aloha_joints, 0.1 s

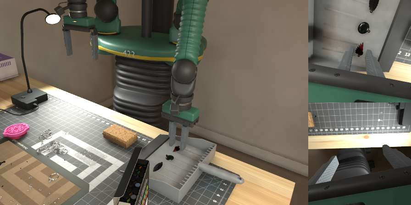R joints -9 2 4 129 0 49 13, 359 -128 241, 0 0 -100, 0 -100 0, 110. L joints 23 49 7 104 -12 28 -18, 476 323 29, 0 0 -100, -19 -98 0, 30. Torso joints 620. Base. Camera 1171 511 550, -83 -33 -46, -39 92 4
[0.395, 0.850, 0.127, 1.812, -0.206, 0.489, -0.316, 0.27, -0.162, 0.036, 0.065, 2.245, -0.003, 0.861, 0.229, 1.00, 0.620, 0.000, 0.000, 0.000]

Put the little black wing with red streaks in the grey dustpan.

[0.408, 0.771, 0.144, 1.831, -0.193, 0.550, -0.326, 0.27, -0.162, 0.035, 0.065, 2.246, -0.003, 0.861, 0.229, 1.00, 0.620, 0.000, 0.000, 0.000]
